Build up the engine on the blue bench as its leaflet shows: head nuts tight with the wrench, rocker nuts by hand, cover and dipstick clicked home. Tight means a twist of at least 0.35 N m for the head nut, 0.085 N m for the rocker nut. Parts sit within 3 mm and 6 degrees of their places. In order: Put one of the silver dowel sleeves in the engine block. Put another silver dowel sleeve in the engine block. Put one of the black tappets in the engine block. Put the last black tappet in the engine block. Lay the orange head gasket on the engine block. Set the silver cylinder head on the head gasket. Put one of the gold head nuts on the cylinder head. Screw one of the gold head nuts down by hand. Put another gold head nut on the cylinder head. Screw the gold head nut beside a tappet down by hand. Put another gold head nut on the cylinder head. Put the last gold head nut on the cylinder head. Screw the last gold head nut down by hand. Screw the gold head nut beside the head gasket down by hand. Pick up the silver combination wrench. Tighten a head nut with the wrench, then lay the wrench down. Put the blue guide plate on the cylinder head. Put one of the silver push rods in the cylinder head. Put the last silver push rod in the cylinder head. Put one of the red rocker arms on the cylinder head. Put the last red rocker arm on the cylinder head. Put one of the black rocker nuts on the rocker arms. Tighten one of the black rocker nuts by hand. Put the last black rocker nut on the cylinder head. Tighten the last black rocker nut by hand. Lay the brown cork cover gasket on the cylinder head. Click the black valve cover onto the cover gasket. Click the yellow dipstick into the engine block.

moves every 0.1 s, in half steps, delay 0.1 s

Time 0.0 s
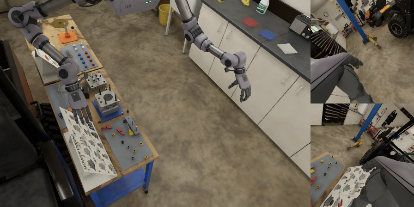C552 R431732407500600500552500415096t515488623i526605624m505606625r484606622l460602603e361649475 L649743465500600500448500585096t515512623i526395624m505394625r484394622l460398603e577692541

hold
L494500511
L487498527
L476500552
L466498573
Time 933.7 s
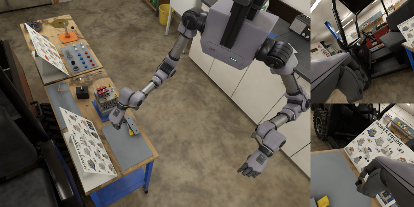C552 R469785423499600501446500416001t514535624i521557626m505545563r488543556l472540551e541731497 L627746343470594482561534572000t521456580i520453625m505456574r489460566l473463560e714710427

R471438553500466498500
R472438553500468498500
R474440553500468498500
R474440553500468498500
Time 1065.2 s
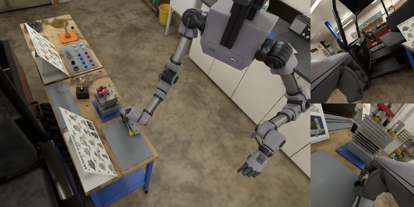C552 R476811450500600501450500586009t515529624i522564625m505543574r489540566l473537560e543727478 L627746343470594482561534572000t521456580i520453625m505456574r489460566l473463560e714710427

R500508502
hold
hold
Rt500503500i500499501
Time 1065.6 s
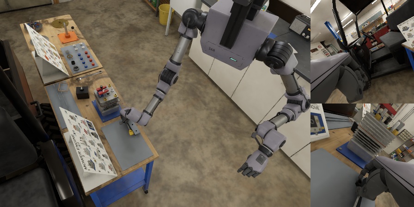C552 R476813450500600501450500586010t515528625i522564625m505543574r489540566l473537559e542727477 L627746343470594482561534572000t521456580i520453625m505456574r489460566l473463560e714710427

Rt500505500i499496501
Rt500505500i499495500
Rt501506499i500494498m500500499r500500499
Rt500501500i500498500m500501500r500501500
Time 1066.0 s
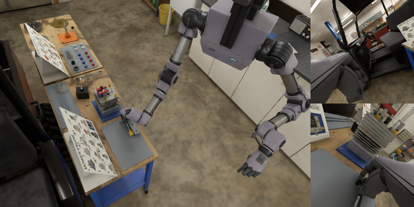C552 R476813450500600501450500586004t515533625i522560626m505543574r489540566l473537559e542727477 L627746343470594482561534572000t521456580i520453625m505456574r489460566l473463560e714710427

Rm500500501r500500501
Rm500500501r500500501
Ri500499499
Rt500501499
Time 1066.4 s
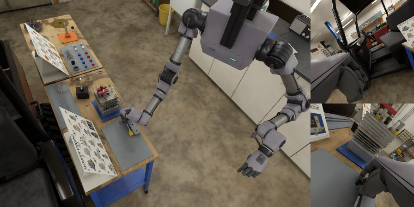C552 R476813450500600501450500586004t515533625i522560626m505544575r489540567l473537559e542727477 L627746343470594482561534572000t521456580i520453625m505456574r489460566l473463560e714710427

hold
hold
Rt501501500
hold
